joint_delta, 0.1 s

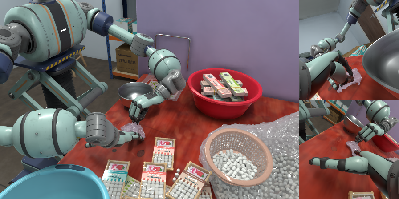R joints 55 58 -57 92 99 -73 -58, 516 -290 -7, 0 -7 -100, 11 99 -7, 96, tips 109 6 79, 27 144 96, 5 157 97, -18 145 97. L joints 72 1 -78 49 130 -79 -88, 504 -139 32, -25 -34 -91, 53 73 -42, 0, tips 15 -36 125, 21 -47 121, 6 -44 74, -10 -41 66. Torso joints 230. Camera 816 -736 575, -32 77 -55, 92 39 0

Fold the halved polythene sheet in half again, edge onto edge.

R502498496500492497506499t500500500i501501498m499496505r500499500 L500500500499500499500500t501497499i500502499m500500500r500500500
